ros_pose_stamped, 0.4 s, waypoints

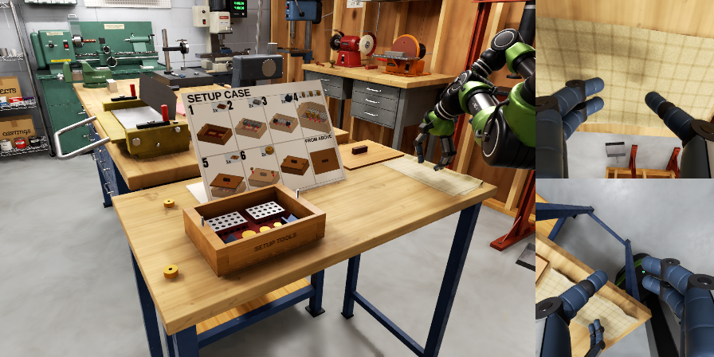R 523 -341 133, 0 0 -100, -71 -71 0, 36, tips 0 -27 145, 12 26 146, -12 26 146. L 487 -138 41, 0 0 -100, 100 -4 0, 44, tips 0 31 146, 12 -30 147, -12 -30 147. Base. Camera -70 795 427, 77 -49 -41, -54 -84 0
right_pose: {position: {x: 0.5234, y: -0.3405, z: 0.1326}, orientation: {x: -0.924, y: 0.383, z: 0.002, w: 0.001}}
right_gripper: {position: 0.0362}
right_thumb: {thumb_x: 0.0000, thumb_y: -0.0271, thumb_z: 0.1454}
right_index: {index_x: 0.0115, index_y: 0.0260, index_z: 0.1465}
right_middle: {middle_x: -0.0115, middle_y: 0.0264, middle_z: 0.1465}
left_pose: {position: {x: 0.4866, y: -0.1376, z: 0.0414}, orientation: {x: -0.720, y: -0.694, z: 0.000, w: 0.002}}
left_gripper: {position: 0.0436}
left_thumb: {thumb_x: 0.0000, thumb_y: 0.0308, thumb_z: 0.1455}
left_index: {index_x: 0.0115, index_y: -0.0299, index_z: 0.1467}
left_middle: {middle_x: -0.0115, middle_y: -0.0300, middle_z: 0.1466}
base: {forward: 0.0000, left: 0.0000, turn_left: 0.000}

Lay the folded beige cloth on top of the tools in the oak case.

right_pose: {position: {x: 0.5233, y: -0.3405, z: 0.1327}, orientation: {x: -0.924, y: 0.383, z: 0.002, w: 0.001}}
right_gripper: {position: 0.0363}
right_thumb: {thumb_x: 0.0000, thumb_y: -0.0281, thumb_z: 0.1452}
right_index: {index_x: 0.0115, index_y: 0.0267, index_z: 0.1462}
right_middle: {middle_x: -0.0115, middle_y: 0.0256, middle_z: 0.1468}
left_pose: {position: {x: 0.4857, y: -0.1372, z: 0.0204}, orientation: {x: -0.720, y: -0.694, z: 0.001, w: 0.003}}
left_gripper: {position: 0.0438}
left_thumb: {thumb_x: 0.0000, thumb_y: 0.0311, thumb_z: 0.1455}
left_index: {index_x: 0.0115, index_y: -0.0303, index_z: 0.1467}
left_middle: {middle_x: -0.0115, middle_y: -0.0303, middle_z: 0.1465}
base: {forward: -0.0001, left: 0.0002, turn_left: 0.000}
